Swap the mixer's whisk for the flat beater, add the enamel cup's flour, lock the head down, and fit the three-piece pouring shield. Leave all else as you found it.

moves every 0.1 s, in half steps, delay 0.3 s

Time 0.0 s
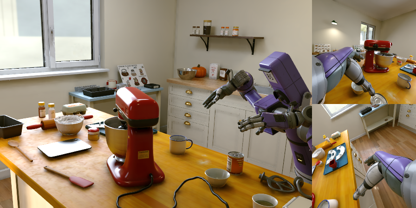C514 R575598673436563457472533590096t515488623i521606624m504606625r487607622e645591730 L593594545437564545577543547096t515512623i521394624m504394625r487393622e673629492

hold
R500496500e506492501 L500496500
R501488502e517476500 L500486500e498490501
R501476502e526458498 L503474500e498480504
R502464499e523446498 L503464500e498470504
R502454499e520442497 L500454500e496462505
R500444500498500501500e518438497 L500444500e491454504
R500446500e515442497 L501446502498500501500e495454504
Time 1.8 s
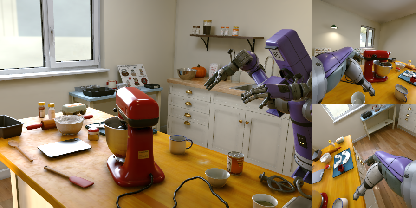C514 R576569674435562456472534590096t515488623i521606624m504606625r487607622e653558729 L593565546437563545577544546096t515512623i521394624m504394625r487393622e672604495

R500460500e504448502 L500458500e510458507
R500460500e502448503 L498460501e509458508
R500462500502500499500e500446503 L500462500e510460510
R498470501e498450504 L499472498e516468511
R497482500e498458504 L496484498500500497500e518476511
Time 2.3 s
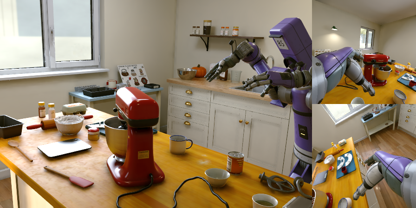C514 R576558673435562456471533590096t515488623i521606624m504606625r487607622e655544730 L594553546436563545577545546096t515512623i521394624m504394625r487393622e674593496

R496494498500500497500e497472502 L496498498e509490508
L497506500e501502504
hold
hold
hold
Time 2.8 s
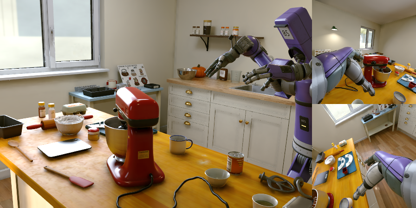C514 R575553673436564457472533590096t515488623i521606624m504606625r487607622e654532730 L593549545437564545577543547096t515512623i521394624m504394625r487393622e678586499

L500498500
B500499501
B501497502
B501494504
B502492506
B502489509
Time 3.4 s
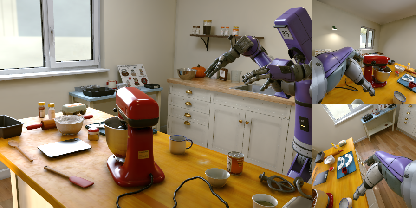C514 R575553673436563457472533590096t515488623i521606624m504606625r487607622e654532730 L593549545437563545577543547096t515512623i521394624m504394625r487393622e677586499

B503487511
B504484512
B504482514
B505479516
B505477518
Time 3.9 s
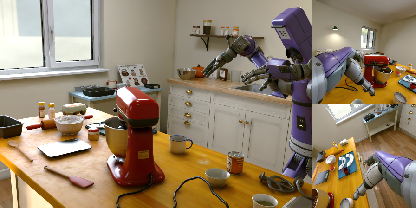C514 R571553674437563455470533589096t515488623i521606624m504606625r487607622e648532733 L592549546436563543576543549096t515512623i521394624m504394625r487393622e678586503

B506476519
B506473521
B507471522
B507470523
B507469524
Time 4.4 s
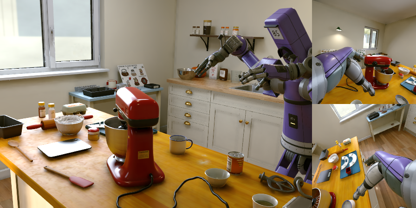C514 R561553676440563452464533587096t515488623i521606624m504606625r487607622e635532739 L590549550434563539573543553096t515512623i521394624m504394625r487393622e678586511

B508467526
B509464528
B509463529
B509462529
R500500500 B509462530
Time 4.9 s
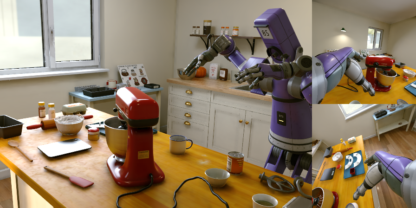C514 R547552677444563447457533584096t515488623i521606624m504606625r487607622e614532747 L586549554430563534568543559096t515512623i521394624m504394625r487393622e677586523

B509461531
B510460532
B510460531
B510458532
B510458532
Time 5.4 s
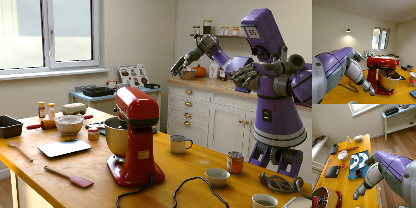C514 R528552677450563441448533579096t515488623i521606624m504606625r487607622e588532754 L581549559427563526561543566096t515512623i521394624m504394625r487393622e675586539

B510459532
B510460532
B510460532
B510459532
B510459531
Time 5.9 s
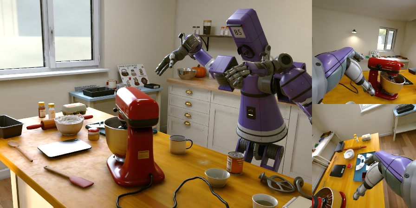C514 R508553676458563435439533572096t515488623i521606624m504606625r487607622e558532759 L574548565425563517553544573096t515512623i521394624m504394625r487393622e670586555

B510461530
B509463529
B509464529
B508464528
B508465527
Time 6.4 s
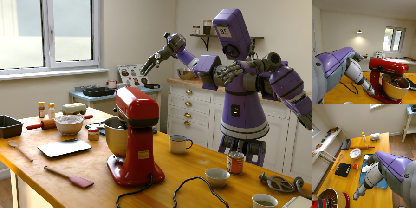C514 R489553671465563431431533565096t515488623i521606624m504606625r487607622e530532760 L567548569423564508544544578096t515512623i521394624m504394625r487393622e664586570

B508467525
B508469524
B507471523
B506473522
B506475520
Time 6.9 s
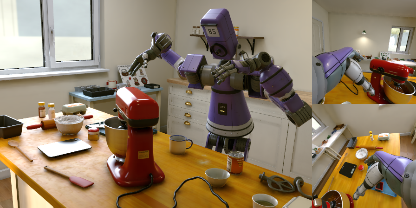C514 R473553666473563428425533557096t515488623i521606624m504606625r487607622e505532758 L561548572423563500536544583096t515512623i521394624m504394625r487393622e657586582

B505476518
B505479516
B504481515
B504483513
B503485511
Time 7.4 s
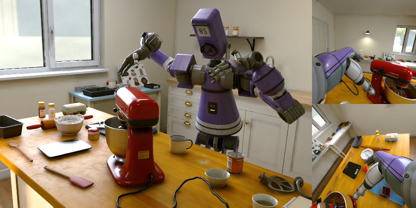C514 R461553660478563426421533551096t515488623i521606624m504606625r487607622e486532754 L557548573423563494529543585096t515512623i521394624m504394625r487393622e651586591

B503488509
B502491507
B501494505
B501496503
hold
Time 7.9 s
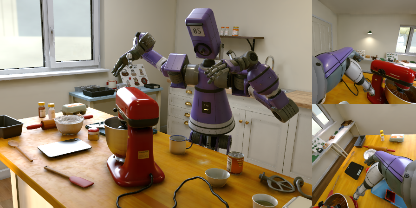C514 R454553657482563425419533548096t515488623i521606624m504606625r487607622e474532752 L554549574423564491526543586096t515512623i521394624m504394625r487393622e647586597

hold
hold
hold
hold
hold
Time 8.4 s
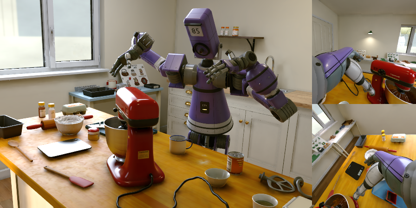C514 R453553656482563425418533547096t515488623i521606624m504606625r487607622e472532751 L553549574423563490525543587096t515512623i521394624m504394625r487393622e646586598

hold
Rr500498500
Ri501500500m501500500r500475500
Ri502500500m502500500r501445484
Rr502440459
Ri502500500r503461446
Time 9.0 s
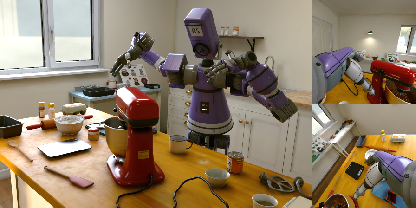C514 R453553656482563425418533547096t515488623i521606624m504606625r487605622e472532751 L553549574423563490525543587096t515512623i521394624m504394625r487393622e646586598

Rr502488463
Rr501498483
Rr500499495
R498502494500498500500t500503501i500497501m500497500r500499497
R493508473499488506500t500504501i500496501m500498500
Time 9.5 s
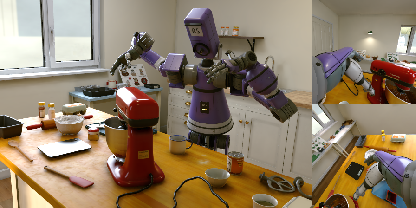C514 R453553656482563425418533547096t515488623i524605624m506606625r490541570e472532751 L553549574423563490525543587096t515512623i521394624m504394625r487393622e646586598

R485516449498474511500t500510503i500492502m500495501r500500498
R473526423494462519500t500504501i500496500m500496500r500501500
R462530409491456524500t500506501i500498500m500497500
R458530406487456530500t500515502i499494501m500493500r500500498
R459528411485456533500t500502499i500497500m500497500r500499500
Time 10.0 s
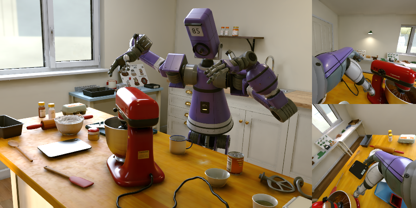C514 R451555648489562422411529536092t515494625i524599626m506603626r490540565e469534749 L553549574423563490525543587096t515512623i521394624m504394625r487393622e646586598

R463524416483458535500t500499499i500497500m500496500
R465524419482458533500t500498498i500497499m500496500
R467524422482458533500i500498499
R470524425482460536500t500506500i500495500m500493500r500501500
R477524428480462537500i500496500m500495500
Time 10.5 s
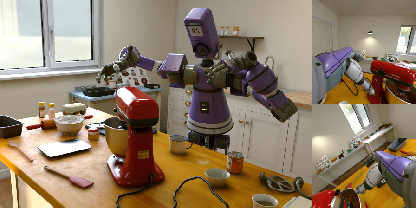C514 R441562624506551414400504495081t515500625i524594626m506596626r490540566e460546741 L553548574423563490525543587096t515512623i521394624m504394625r487393622e646586598

R482522431480462537500t500507500i500492500m500493500
R486522433480462537500t500504500i500496500
R491520437480462537500t500506500i500494500m500493500
R496520438481462534500i500495500
R500514440479464535500t500506500m501495500
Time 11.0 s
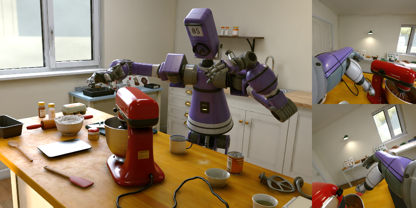C514 R436567605524542412413469462065t515507625i523586625m506587626r490541566e454559732 L553549574423564490525543587096t515512623i521394624m504394625r487393622e646586598

R506512441479464538500t500503500i500495500m501495500
R511514444479464538500t500503500i500495500m500495500
R518514447479464538500t500504500
R524516452479466538500
R530514453479468538500t500505499i500497499m500496499
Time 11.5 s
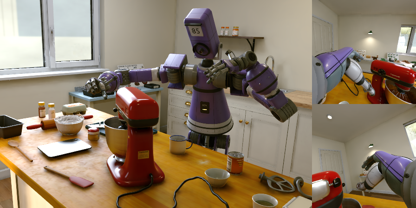C514 R437572589540537416446436446051t515513625i523579625m507579626r490541566e450571715 L553549574423564490525543587096t515512623i521394624m504394625r487393622e646586598

R532514456477470537500t500501500i500499500m500499500
R527512465481476529500
R519510476485482521500i500501500
R512506489491490512500i500501500m500501500
hold
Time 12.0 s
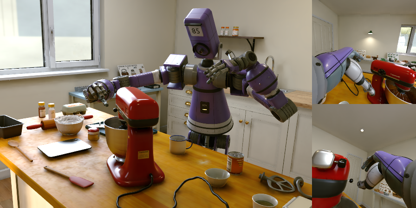C514 R445576577552536423488414451042t515518624i523575625m506575625r490541566e451578692 L553549574423564490525543587096t515512623i521394624m504394625r487393622e646586598

hold
hold
R514508482500500500500t500501500m500499500
R530516463t500502500
R537520455t500501500i500499500
R533518461
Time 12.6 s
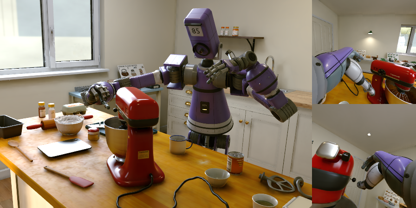C514 R447577575554536424497410455044t515517625i524576625m506576626r490541566e453580685 L553548574423563490525543587096t515512623i521394624m504394625r487393622e646586598

R528516467
R521514472
R513508483
hold
hold
